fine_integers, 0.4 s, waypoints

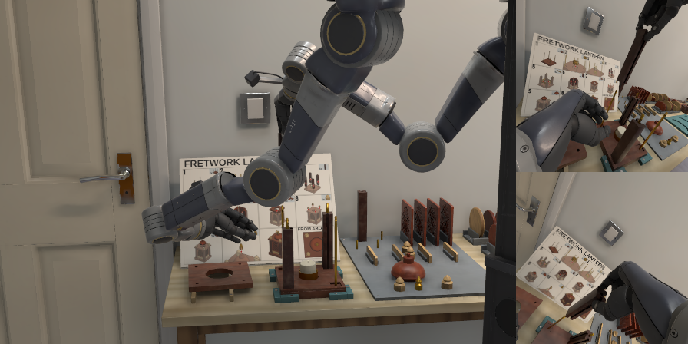R 536 46 350, 20 -10 -97, 88 -42 22, 9, tips 16 29 125, 16 61 125, 7 45 62, -10 42 56, -22 42 51. L 502 168 145, -36 -80 -49, -83 51 -22, 11, tips 15 -34 124, 21 -60 126, 4 -60 125, -12 -60 122, -28 -62 109. Base. Camera -662 887 581, 82 -53 -21, -54 -84 -3
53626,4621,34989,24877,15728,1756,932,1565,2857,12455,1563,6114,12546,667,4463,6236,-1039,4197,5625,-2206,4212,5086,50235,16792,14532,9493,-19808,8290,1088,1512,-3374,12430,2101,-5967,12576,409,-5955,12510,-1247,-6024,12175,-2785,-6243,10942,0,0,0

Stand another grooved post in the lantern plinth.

53848,4965,32920,24878,15772,1830,0,1824,5194,11700,1949,3907,11651,664,4465,6227,-1059,4214,5617,-2139,4119,5137,50132,16698,14592,9522,-19828,8252,1045,1511,-3366,12448,2100,-6055,12574,410,-5922,12558,-1248,-6016,12177,-2778,-6239,10944,19,-29,6
